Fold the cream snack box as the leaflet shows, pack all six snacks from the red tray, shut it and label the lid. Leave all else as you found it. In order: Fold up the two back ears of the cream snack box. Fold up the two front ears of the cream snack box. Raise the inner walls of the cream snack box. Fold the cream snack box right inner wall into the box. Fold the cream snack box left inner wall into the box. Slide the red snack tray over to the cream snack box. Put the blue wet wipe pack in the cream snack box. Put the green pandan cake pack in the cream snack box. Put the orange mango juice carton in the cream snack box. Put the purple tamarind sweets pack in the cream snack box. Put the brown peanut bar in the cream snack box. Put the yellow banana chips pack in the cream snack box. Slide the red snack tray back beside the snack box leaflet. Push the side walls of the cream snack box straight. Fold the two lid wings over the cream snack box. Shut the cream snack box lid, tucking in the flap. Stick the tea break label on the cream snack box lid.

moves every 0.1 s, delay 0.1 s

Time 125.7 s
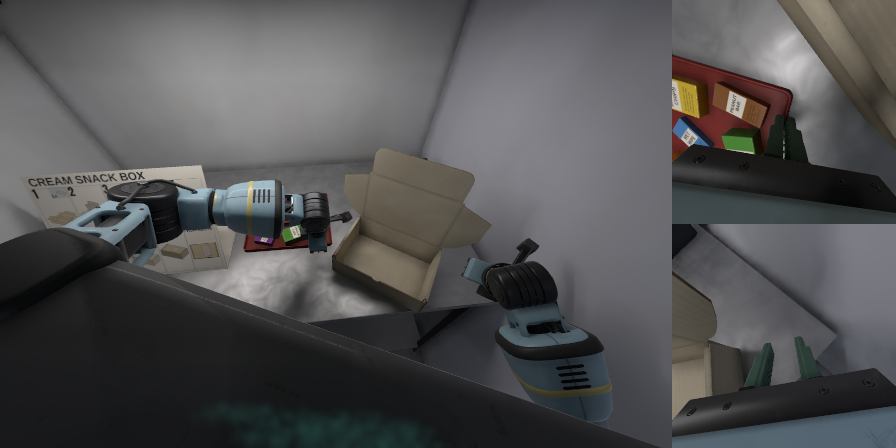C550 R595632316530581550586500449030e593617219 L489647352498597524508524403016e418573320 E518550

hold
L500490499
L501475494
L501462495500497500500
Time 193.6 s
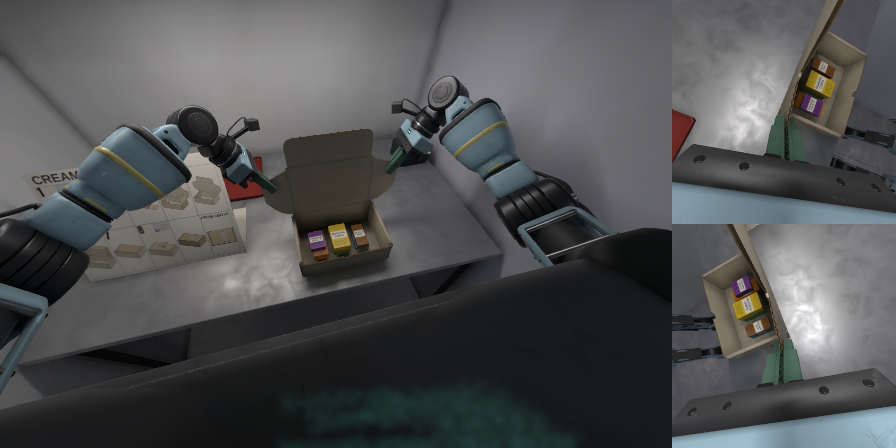C552 R540602376449586496507509599002e593576308 L463602359548586518550491414002e400561281 E486552

R495499486502534498500 L511500489500467503500e488507491
R494500485502534498500 L513501489501466503500e500519494
R493500484503535499500 L514501489502465503500e507520499
R492501484504536500500 L516502489503464502500
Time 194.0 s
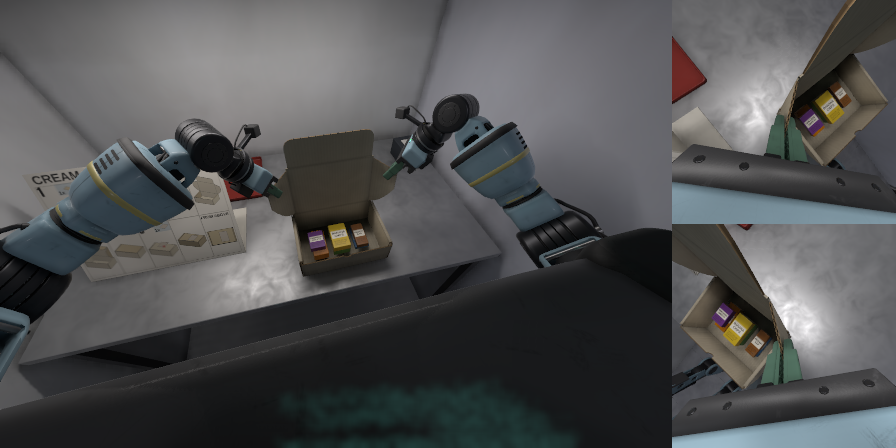C552 R538601369457587524556504582002e602584298 L467601354528587541586496450002e397567278 E486552

R492502483505536501500 L516503489505464502500
R491503483505535502500 L517504488507465501500
R491505482507534503500 L517506488510466500500
R492508480509533505500 L517509486514467500500
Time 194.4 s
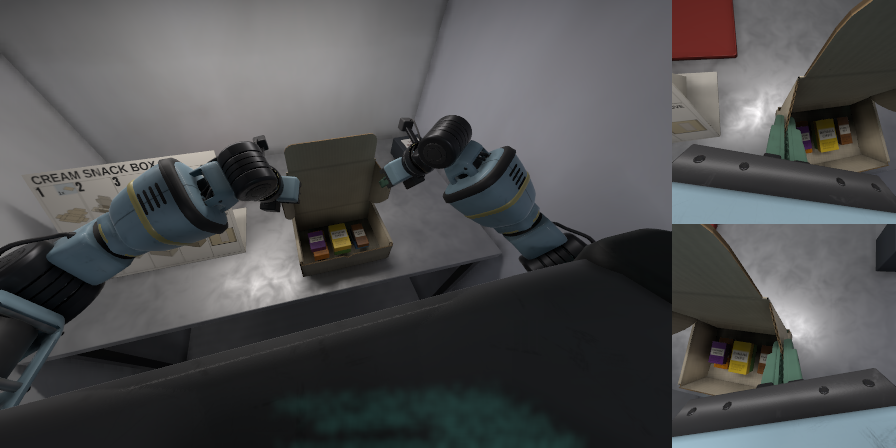C552 R534602362476582552591499542002e602592292 L473602349499581558600501501002e406571281 E486552

R494511477510530506500 L517512483518470501500
R499516476514520507500 L514517479523481502500e522522498
R503521476518509508500 L510522477527492505500e510522491
R505525478520502507500 L507527478529498507500e506525488
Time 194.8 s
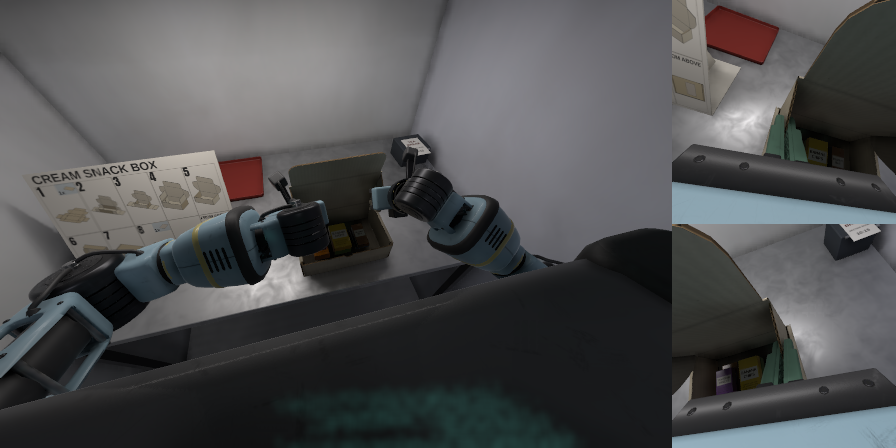C552 R533608352487565575599504513003e604603279 L478607341476555580595496531002e416581281 E486552

R506525481520500506514 L505528481528499507500e508524488
R504518488513500504512 L503521487518500504500
R502506492505500502500 L502511494508501502500
R503494484499502502500e506498494 L501505498
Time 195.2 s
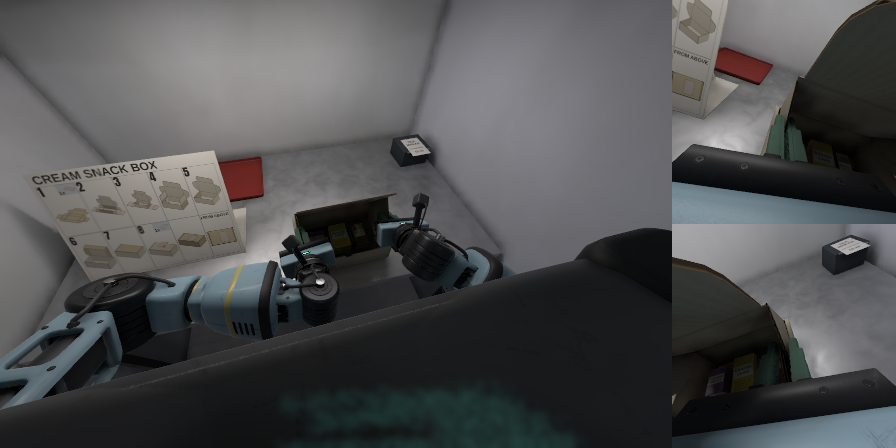C552 R535615346484547587599507514015e610606264 L479615335473528592595493530002e418588277 E486552

R508485474492505504505
R514483477480512511500
R517485486468519517504
R516487493463522520500
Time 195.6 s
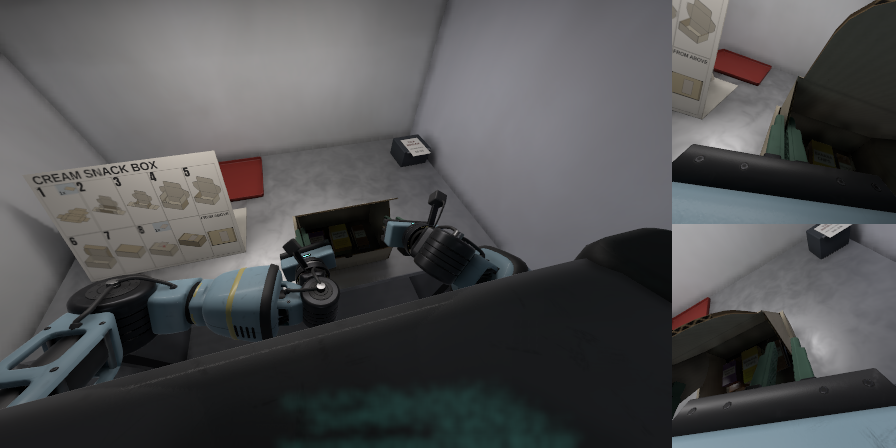C552 R540609338488566574597525494024e608606267 L480615335474527593595493529002e418588277 E486552

R515487495463521521505e473503530
R513487495465519521500e490490531
R510487495467516520500e508477528
R507488498469510522500e522471518
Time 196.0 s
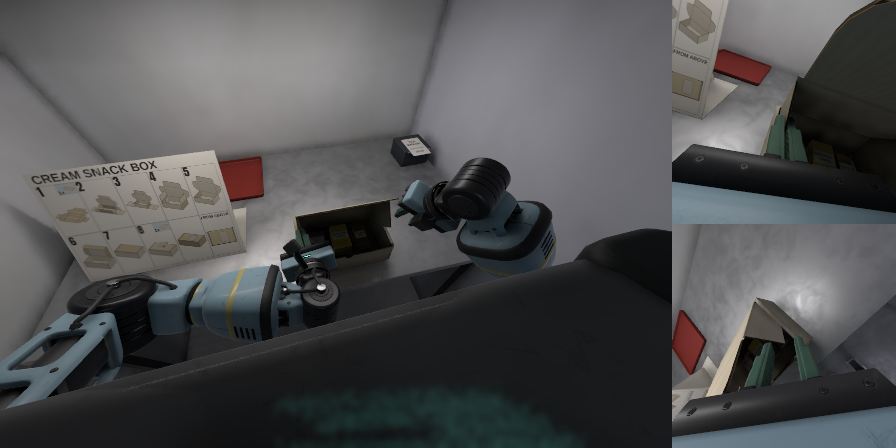C552 R545603335478590538579539452029e604603278 L480615334474527593595493529002e418588277 E486552

R504490500471505526500e530472506
R500490501473500531500e528480496
R497489503476496536500e511497491
R495489506479491541500e491515490
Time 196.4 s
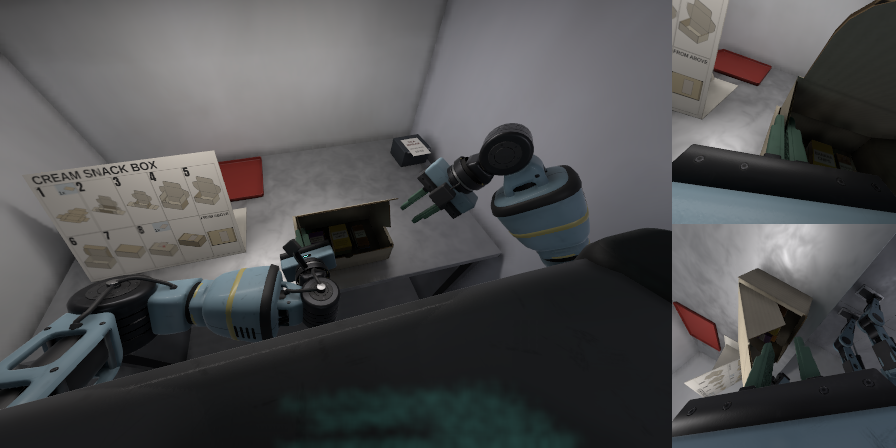C552 R545599335440580504559547434029e613595278 L480615334474527593595493529002e418588277 E486552

R494490507482488545500e476524495
R494490507485486545500
R495490507487486544500e473515507
R497489507488486544500e476506513
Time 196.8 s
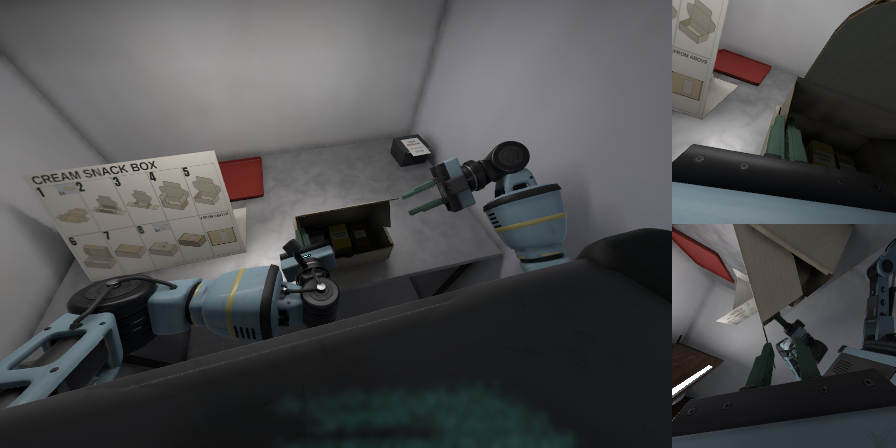C552 R543594338406523475534564431029e603604278 L480615334474527593595493529002e418588277 E486552

R500490507489488541503e474503516
R500494505493493525500e481502511
R500498502497497509500
hold
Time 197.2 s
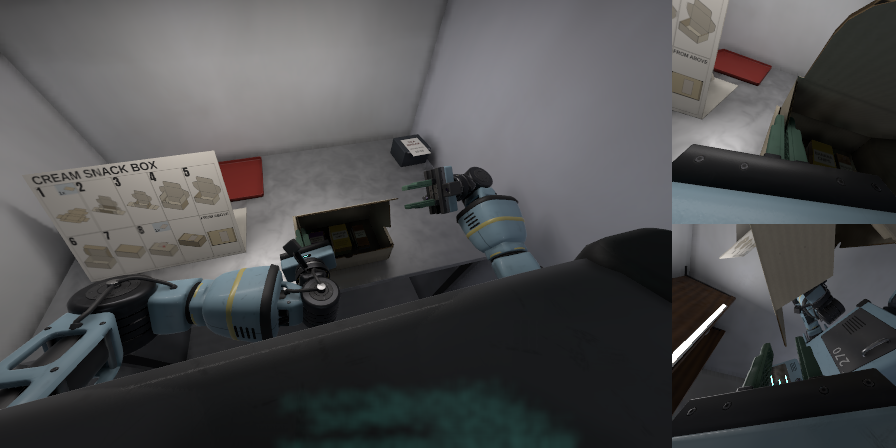C552 R543591340408483464516567427032e595605283 L480615334474527593595493529002e418588277 E486552

hold
R500501500
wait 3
Re505497500
Re514492501
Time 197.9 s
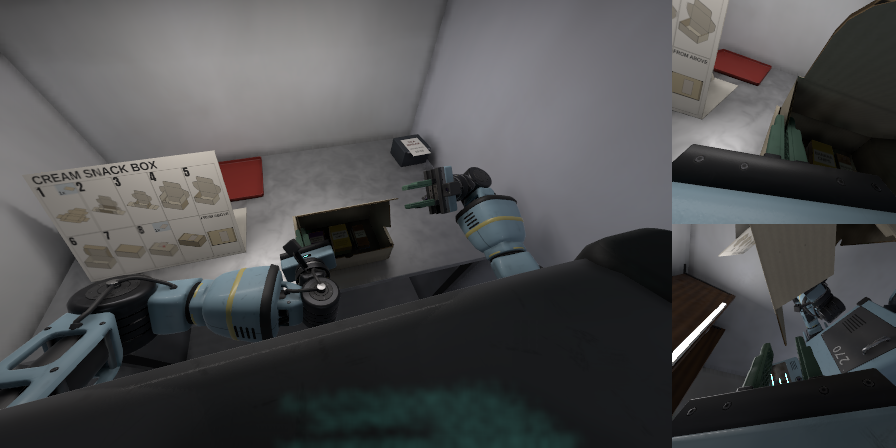C552 R543591340408483464516567427032e596604283 L480615334474527593595493529002e418588277 E486552

Re519488501
Re519487502
Re518486503
Re518485503
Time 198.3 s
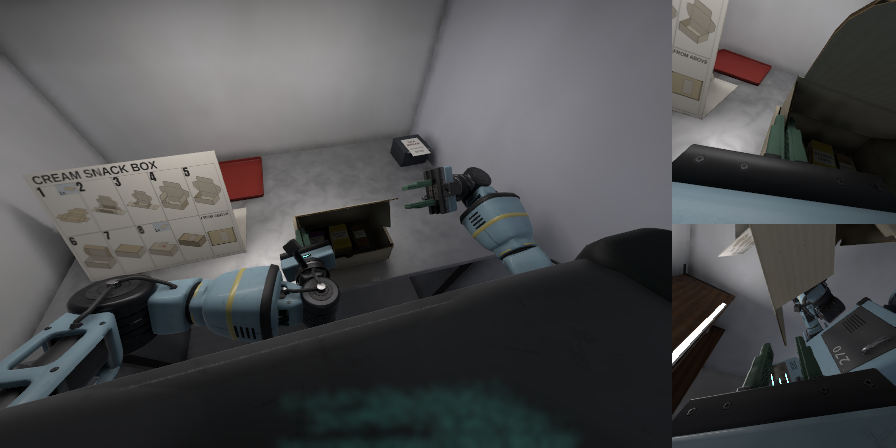C552 R543592340408483464516567427032e604599284 L480615334474527593595493529002e418588277 E486552

Re517484504
Re515484504
Re513484505
Re510487504
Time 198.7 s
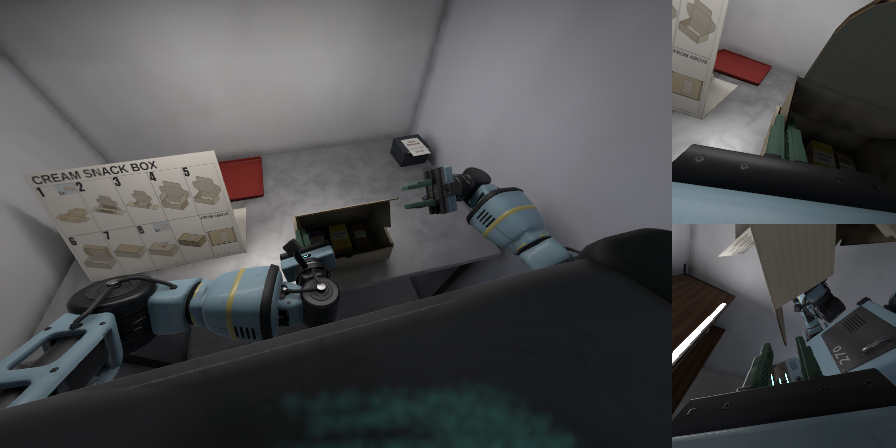C552 R543591340408483464516567427032e610592286 L480615334474527593595493529002e418588277 E486552

hold
hold
hold
R491498496e499505496
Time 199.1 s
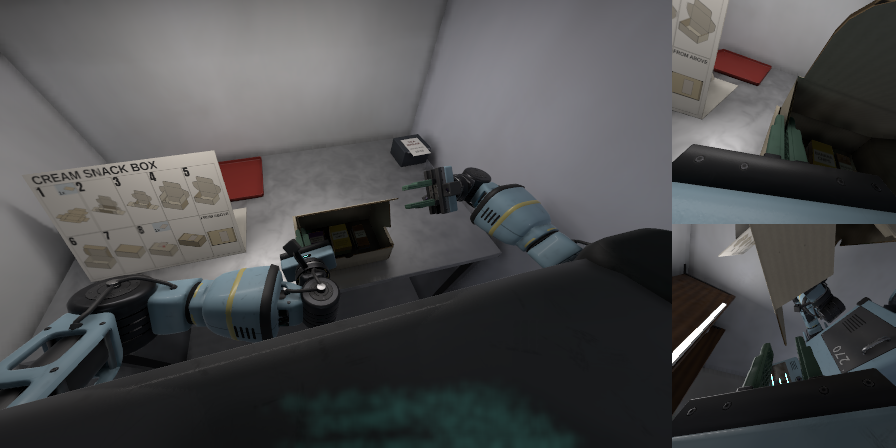C552 R543591340408483464516567427032e612590286 L480615334474527593595493529002e418588277 E486552

R483497491500501500500e497511491
R479496488e495514489
R481496490500501500484e494513490
R489498494e496509494
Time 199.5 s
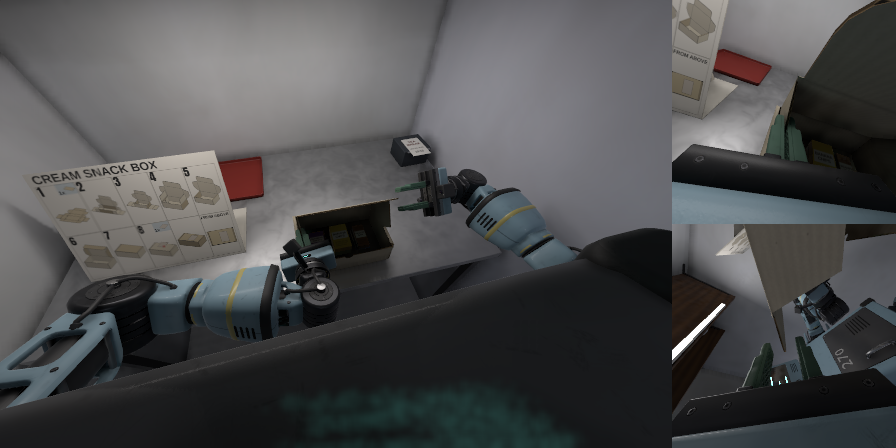C552 R536590337408483465516567427031e610596282 L480615334474527593595493529002e418588277 E486552

R497499498
hold
R500500500500500500484
hold
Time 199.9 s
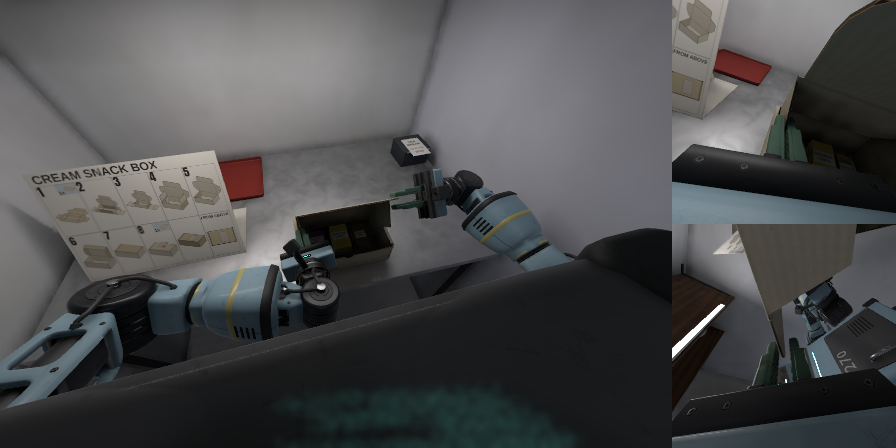C552 R534589336408483465515567427010e609596282 L480615334474527593595493529002e418588277 E486552

R500501500
hold
R500503499503500500500 L499501501499499500514
R501509495517500504500 L500501501499499500508
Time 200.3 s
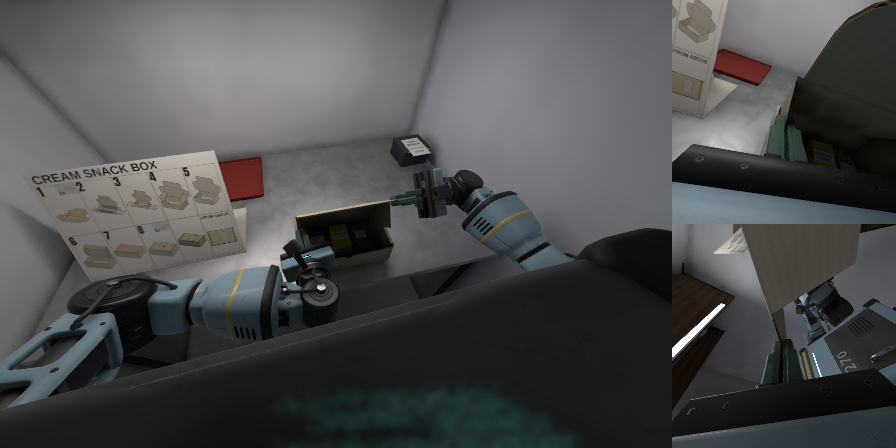C552 R534589336408483465515567428002e609596282 L480615334474527593595493529002e418588277 E486552

R502516490533500507500 L500501500499500500512
R503520490540500509500 L500498494
R502521492542500509500 L499496488
R501522493544500510500 L499494481499502500500
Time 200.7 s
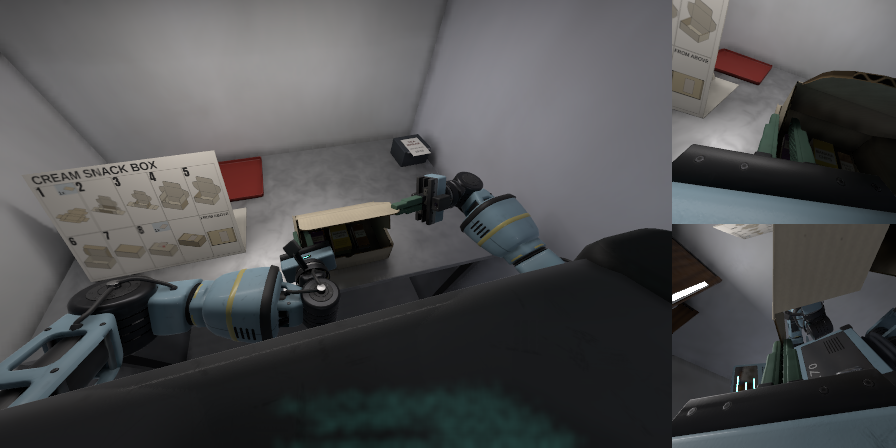C552 R535595332409491459507594466002e606600280 L479615332474528592595493529015e418589276 E486552

R501522495543501510500 L498491477497505501500e488495499
R500518497537501508500 L494486481494513505500e473482500
R500515499531500506500 L490482489489522508500e456468498
R499513501527500506500 L486478494485529510500e441452493
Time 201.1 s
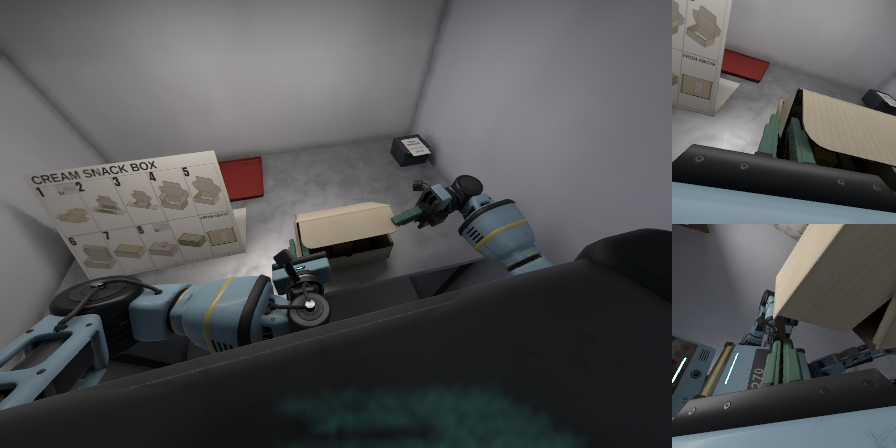C552 R535604330409505459495597522002e605603278 L478610324485533593599500516015e406582276 E486552

R499513502524500505500 L484476495483534512495e436439487
R499511502522500505500 L484476495482536513500e440432480
R499511502521500505500 L487478495482535512500e451431476
R499509503519500504500 L501484504483532511500
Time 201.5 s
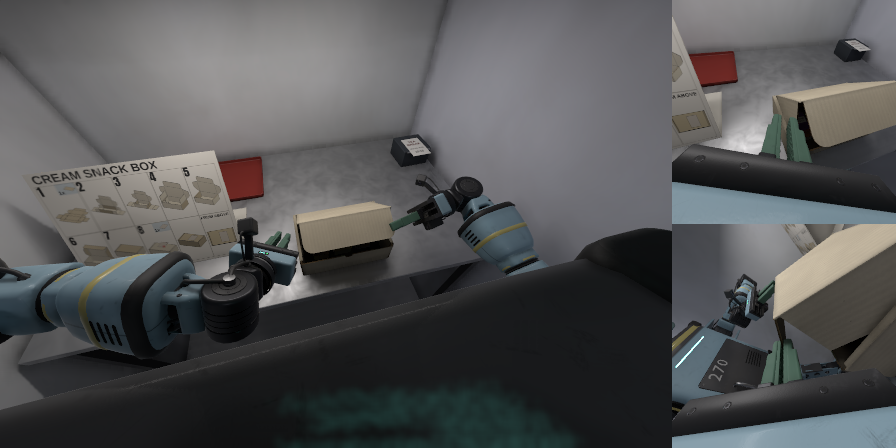C552 R535609331408512462489584554002e603604276 L471600322521556581592516465009e382555269 E486552

R499507503517500504500 L517492517484530510500
R499507504515500503500 L527498526486526508500
R499506504513500503500 L529500529488523507500
R500505503511500502500 L528501527489521507503
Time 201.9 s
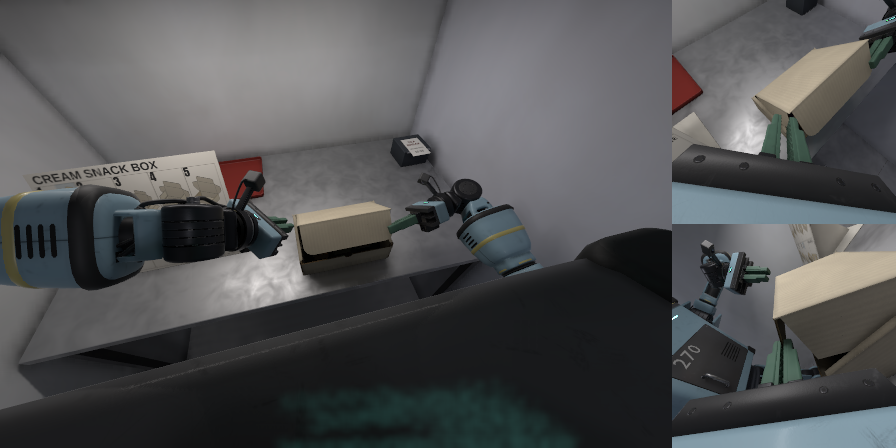C552 R535612332408516465485568572002e602606276 L478598329540575553567516428009e388536276 E486552

R500505502510500502500 L527500526490520507503
R499505502511500502500 L527501525490520507495
R499505502511500502500 L528502524490520507487
R499505502512500503500e502500498 L527503523490520507500
